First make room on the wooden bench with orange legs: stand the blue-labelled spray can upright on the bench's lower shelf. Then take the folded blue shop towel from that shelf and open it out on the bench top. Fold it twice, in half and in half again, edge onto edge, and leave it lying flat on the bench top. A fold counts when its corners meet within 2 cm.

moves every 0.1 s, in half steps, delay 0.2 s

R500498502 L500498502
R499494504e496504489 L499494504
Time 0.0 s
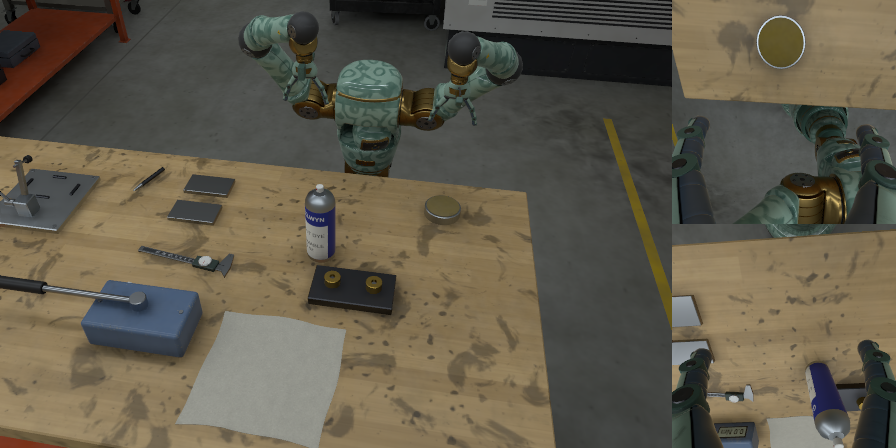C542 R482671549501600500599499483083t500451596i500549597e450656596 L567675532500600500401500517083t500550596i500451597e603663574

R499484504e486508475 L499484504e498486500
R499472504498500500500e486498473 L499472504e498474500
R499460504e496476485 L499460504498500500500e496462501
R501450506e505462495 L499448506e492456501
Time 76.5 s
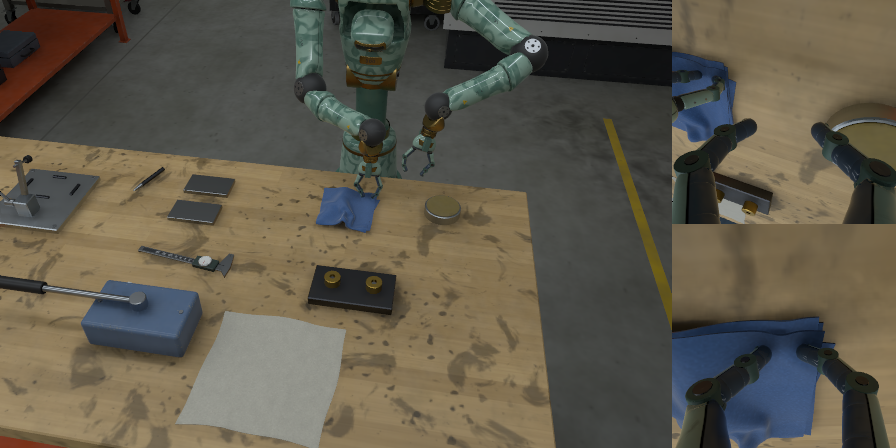C542 R521735539497598482599500483012t500488596i500512596e483690595 L550717541473594480596526489032t500522596i500479597e615654573

hold
Rt500505500i500496500
Rt500501499i500495500
hold
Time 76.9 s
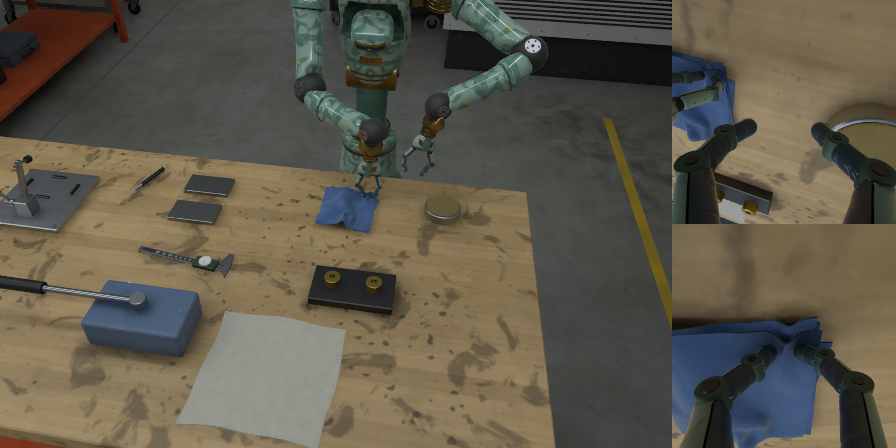C542 R521735539497598482599500483008t500491597i500511597e483690596 L550717541473594480596526489032t500522596i500479597e615654573

Rt500504498i500496498
Rt500510496i500489495
Rt500514494i500483491
Rt500514493i500482490
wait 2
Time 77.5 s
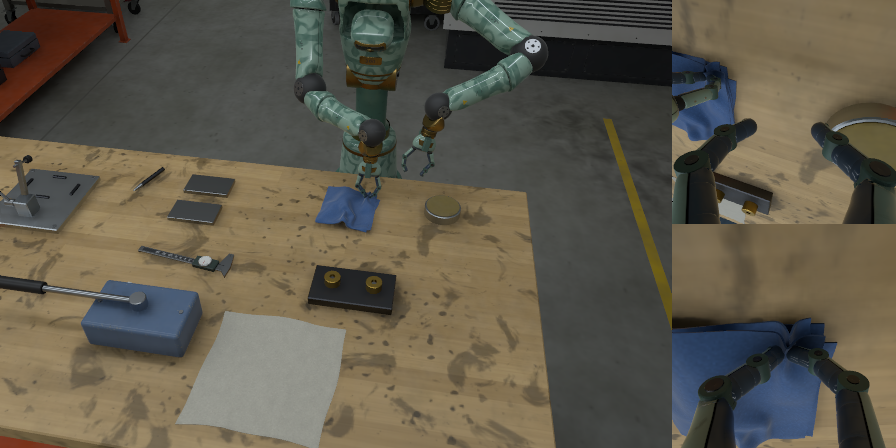C542 R521736539497598482599500483001t500495595i500506595e483690596 L550717541473594480596525489032t500522596i500479597e615654573

R494494503
R493484503
R491472504500502500500i500484491
R489464504
R491468504502500500500
R493476503
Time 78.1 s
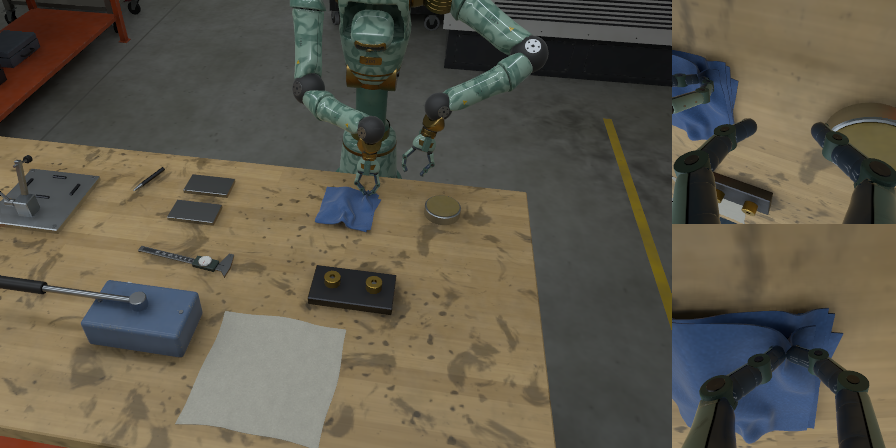C542 R520733539497598483598500483000t500496595i500506595e481690596 L550717541473594480596526489032t500522596i500479597e615654573

R494486503
R496494503
hold
hold
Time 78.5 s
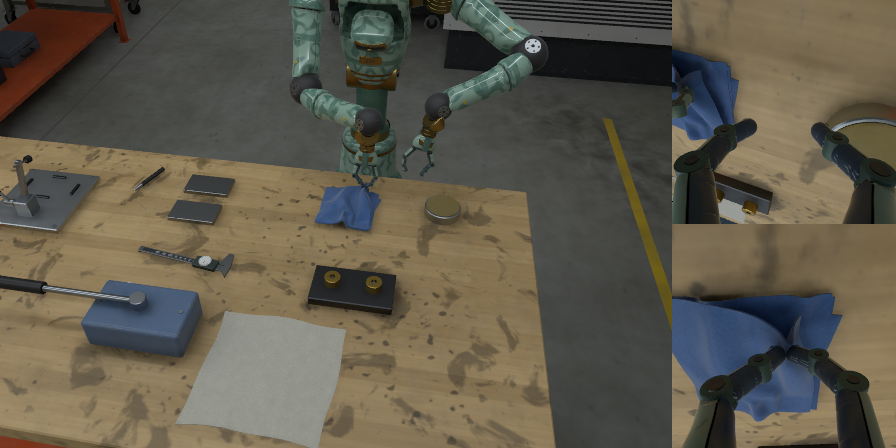C542 R518728539497599484598500483000t500496595i500506595e480689595 L550717541473594480596526489032t500522596i500479597e615654573

R494494499497500496500 L493500503502502498500t500495500i500505500
R485488495497500493500 L484500503501504494500
R472482491497500486500 L474502505502506487500t500495500
R463476489496500480500 L467502506503506485500t500499500
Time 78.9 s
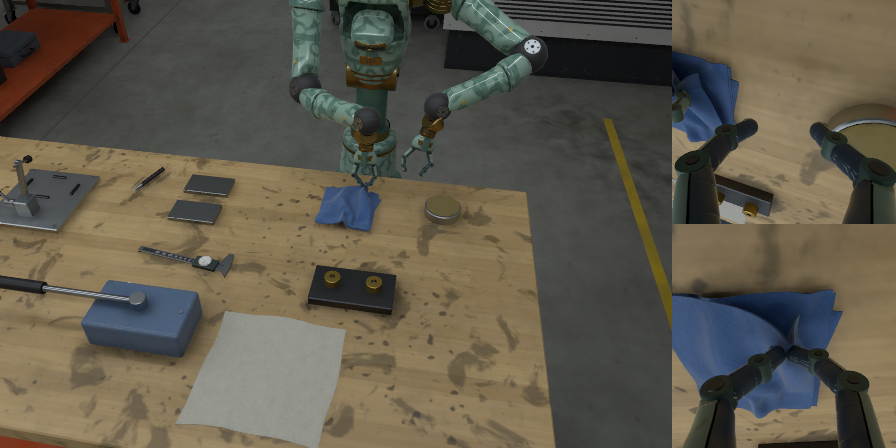C542 R518727539498598482598498483000t500496595i500506595e479689595 L549718541474595481596525489028t500519596i500481597e615654572

R461474487496500478500 L460504505503506485500t500494499i500508498
R461478485494500479500 L458506506501506486500t500498500i500502500
R461486485494500481500 L454508506502506489500t500495499i500507498
R463492485497500482500 L450510507501502494500t500501501i500498501e451514475
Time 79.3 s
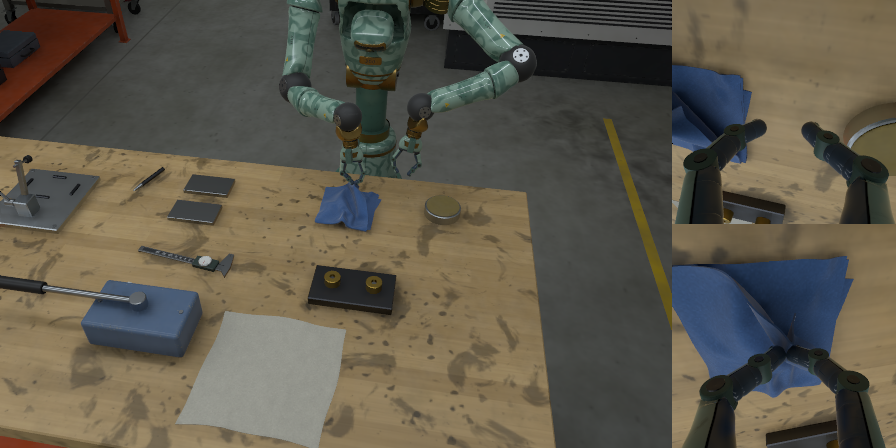C542 R512723536510598481598486483000t500496595i500506595e473689597 L543718541482597484598516485020t500516596i500485596e608657567

R465496484497500484500 L449512508
R467498486497500486500 L449512508i500497501
R469500487497500486500 L450512507t500501500
R471498487497500486500 L454510506
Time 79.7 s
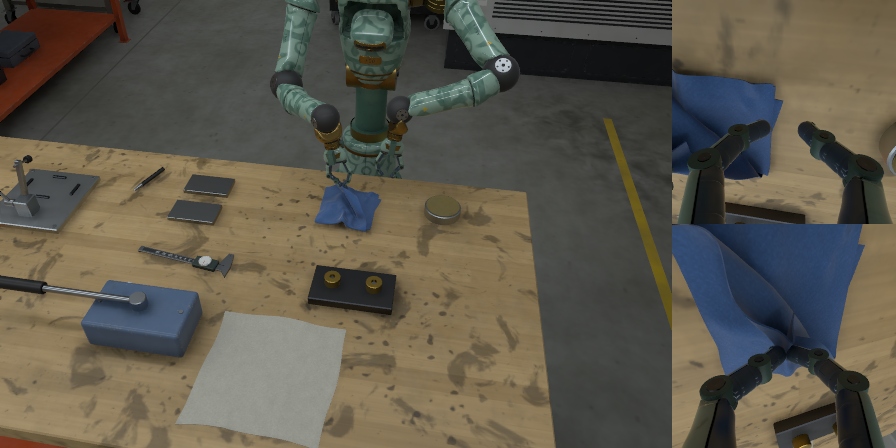C542 R504721532523595478595473483000t500496595i500506595e467688598 L533721542487598485598511483016t500514596i500487596e598661562

R478498492498500490500 L465508507
R485498495499500494500 L476504504
R494500499499500496500 L491502504
hold
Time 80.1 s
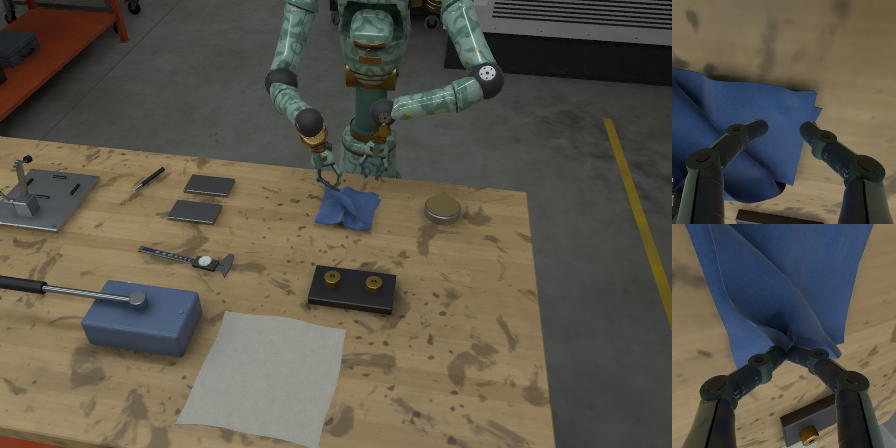C542 R498721528532592476592464484000t500496595i500506595e464687598 L522724543487598485598511483018t500515596i500486597e589664560

hold
R500498502 L500498502
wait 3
R502498502 L502498502
hold
hold
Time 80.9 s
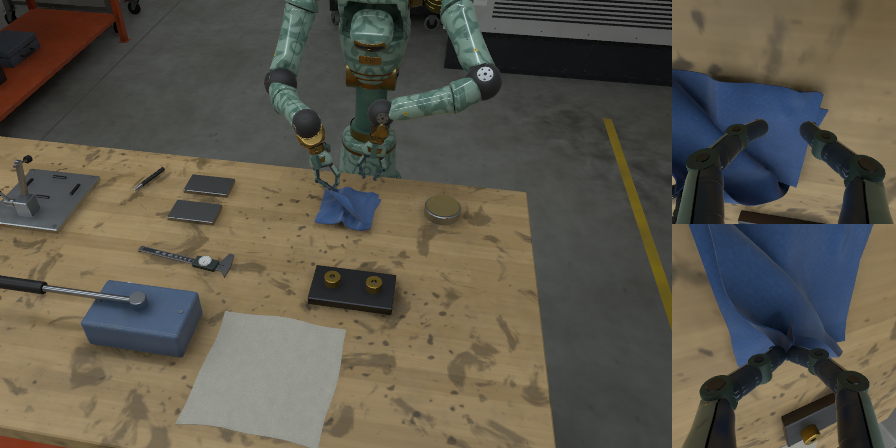C542 R497721528533591476591462484000t500496595i500506595e463687598 L522724543487598485598511483018t500515596i500486597e588665560

hold
L498510498499502496500
L497522494499502492500
L496534491498500488500
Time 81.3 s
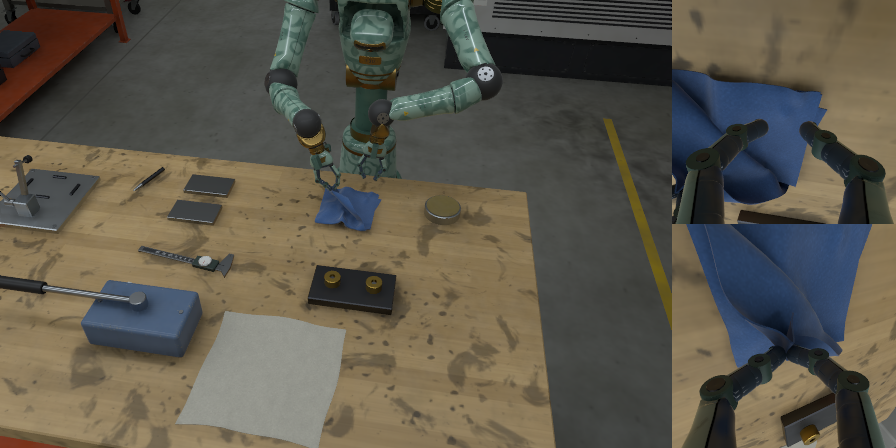C542 R498721528533591476591462484000t500496595i500506595e463687598 L522724543487598485598511483018t500515596i500486597e588665560

L496542489498500488500
L497540493498500490500
L497532496499500492500
L500520500
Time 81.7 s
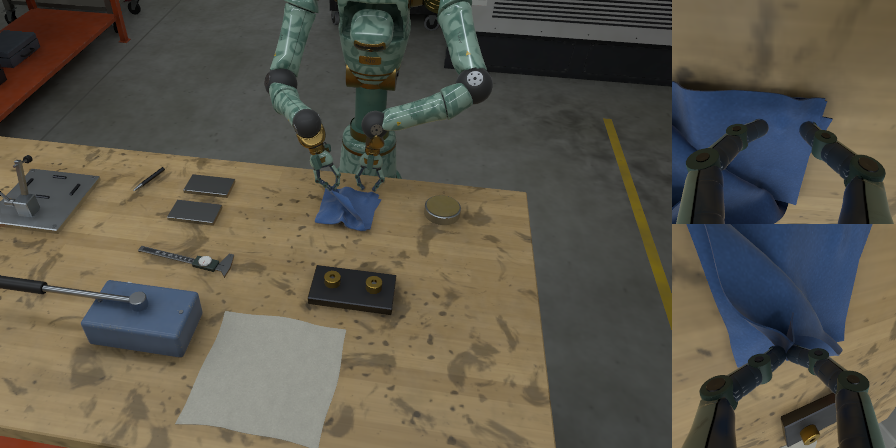C542 R498721528533591476591462484000t500496595i500506595e463687598 L521732541495598484598502482018t500515596i500486597e582667559

L500510502
L502506502
hold
L500506502i500499501
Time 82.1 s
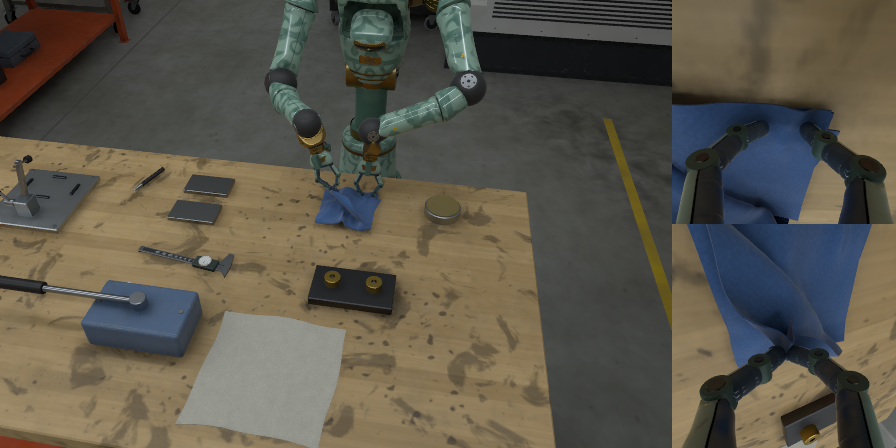C542 R497721528533591476591462484000t500496595i500506595e463687598 L521735540497598483598500482018t500515596i500486596e579669560

Lt500497500i500503500
L502506502t500493498i500510497
Lt500488496i500516494
Lt500488495i500517493
Lt500491496i500513494
R501498504 Lt500492497i500512495
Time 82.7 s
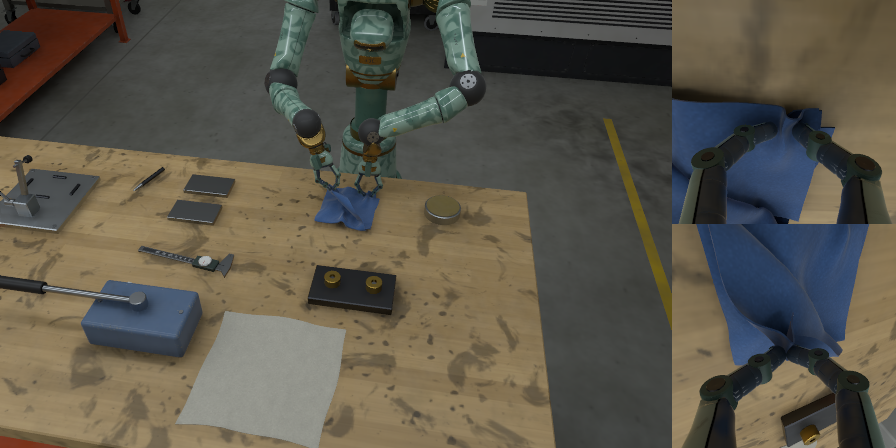C542 R498721528533591476591462484000t500496595i500506595e463687598 L521736540497598483598500482004t500508594i500494594e579669560

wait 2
Lt500491497i500512494
L501498504
L501490504t500490496i500513493
L502478502
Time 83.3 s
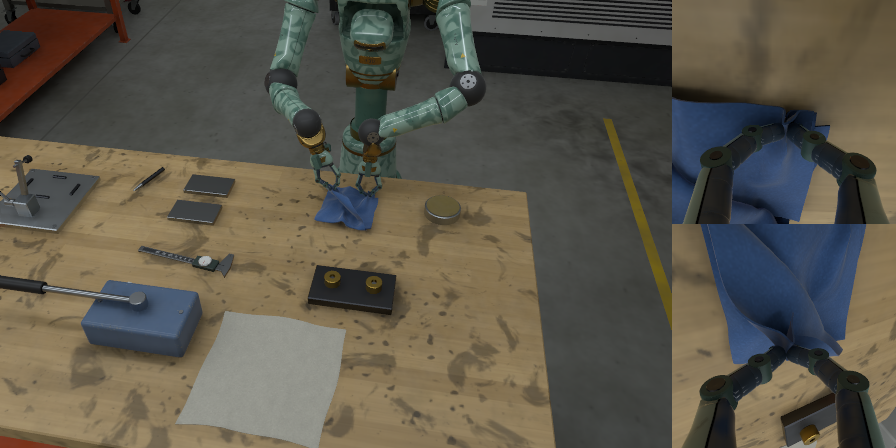C542 R498721528533591476591462484000t500496595i500506595e463687598 L521736540497598483598500482000t500506594i500496594e579669560

L502466500t500490495i500514492
L500464500500498500500
L500470502
L500480502
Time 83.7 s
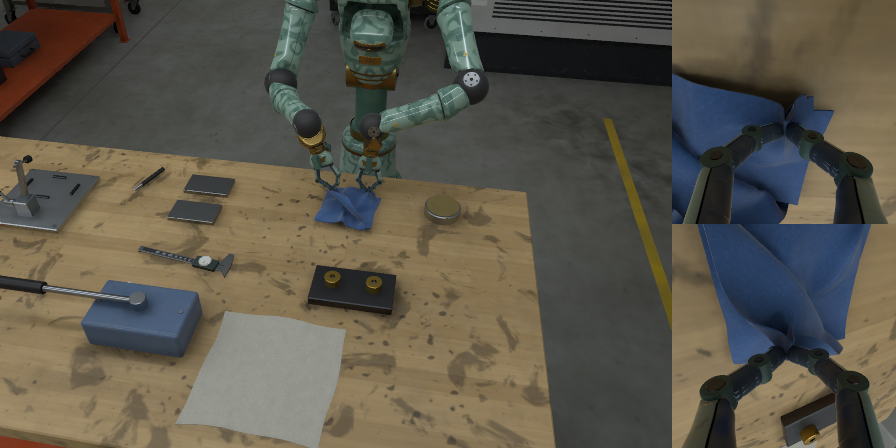C542 R498721528533591476591462484000t500496595i500506595e463687598 L521731540497599483598500483000t500506595i500495594e581668559

L500490502
hold
hold
hold
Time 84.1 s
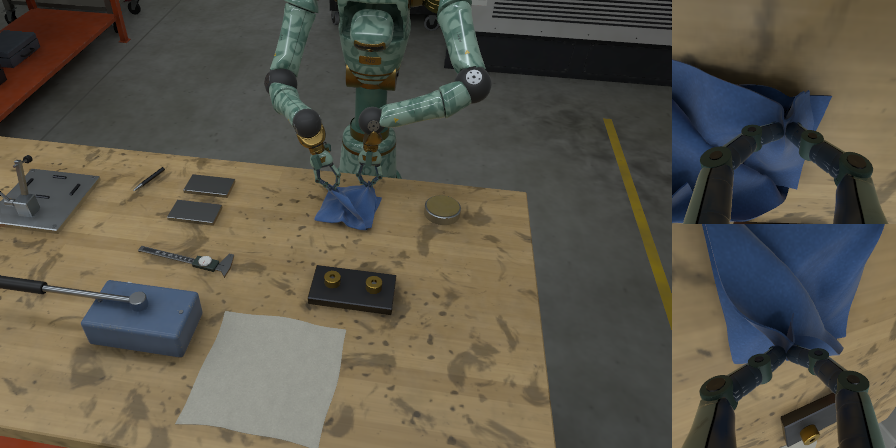C542 R498721528533591476591462484000t500496595i500506595e463687598 L521727540497599483599500483000t500506595i500495594e581666558

L500506502
L502512500
L502520498
L499524496498502502500
L500524498
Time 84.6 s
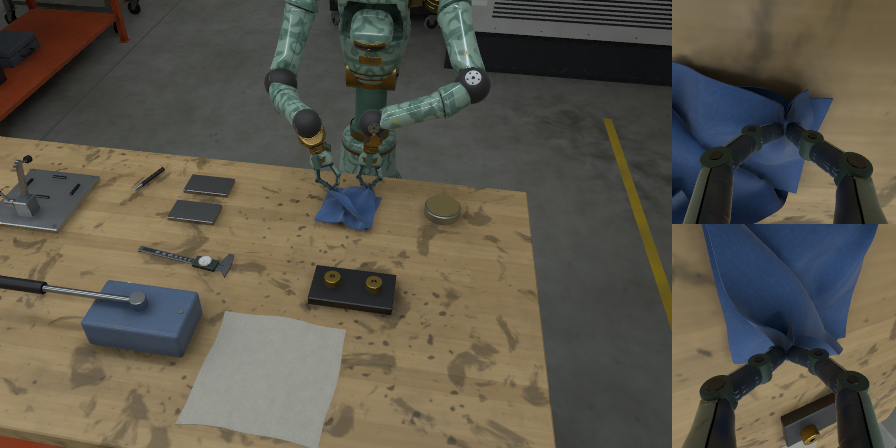C542 R498721528533591476591462484000t500496595i500506595e463687598 L521729540497599483599500483000t500506595i500495594e581667559

L500520500500500500500
L500514502
L500508502
hold
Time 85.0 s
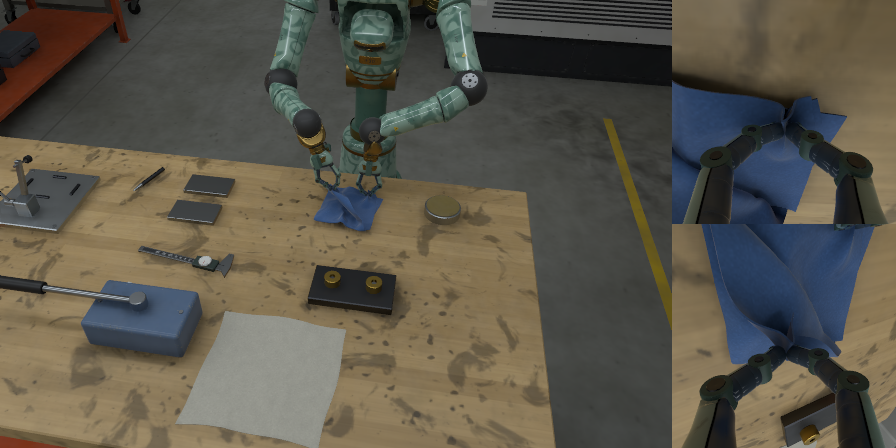C542 R498721528533591476591462484000t500496595i500506595e463687598 L521734539497598483599500483000t500506595i500495594e580669560

L502500502
hold
L500500502
Li500514493
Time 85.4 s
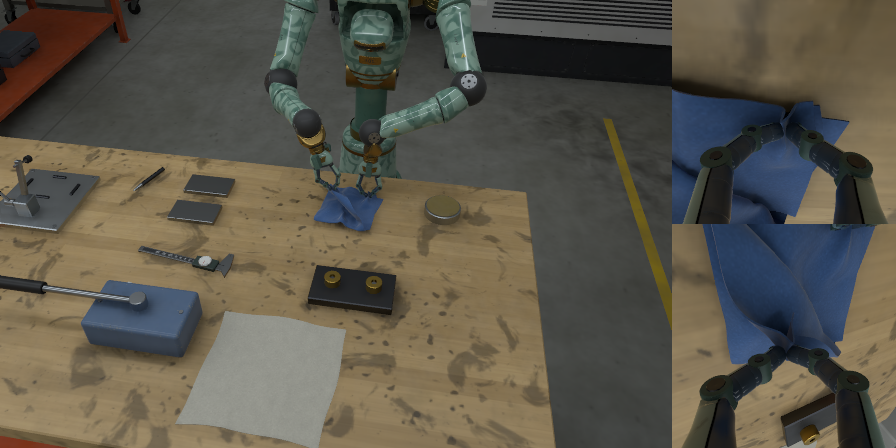C542 R498721528533591476591462484000t500496595i500506595e463687598 L521735539497598483599500483000t500506595i500495594e579669560

Lt500494497i500509496
Lt500503500i500499500
Lt500509501i500491502
Lt500510502i500489503
Lt500509502i500488502
Lt500507502i500490502
Lt500506502i500492502
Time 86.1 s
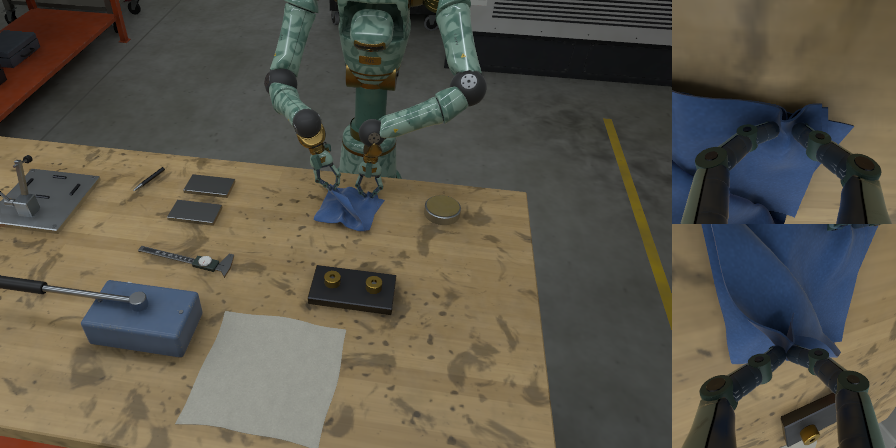C542 R498721528533591476591462484000t500496595i500506595e463687598 L521735539497598483599500483010t500511595i500491595e579669560

Lt500506502i500493502
hold
hold
L503494504i500494501e499492494
L501484506t500505501
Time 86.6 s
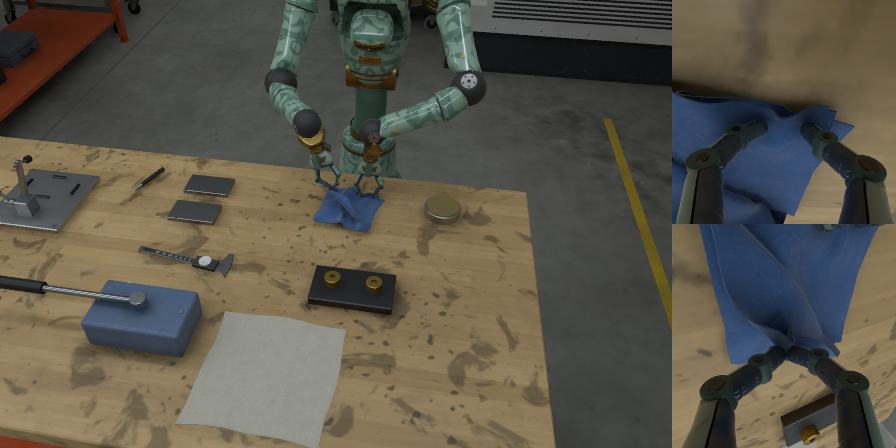C542 R498721528533591476591462484000t500496595i500506595e463687598 L521735539497598483599500483019t500515596i500485597e579669560

L498470513
L497462519t500497499i500503499
L496464521t500496499i500505499
L497472517t500496499
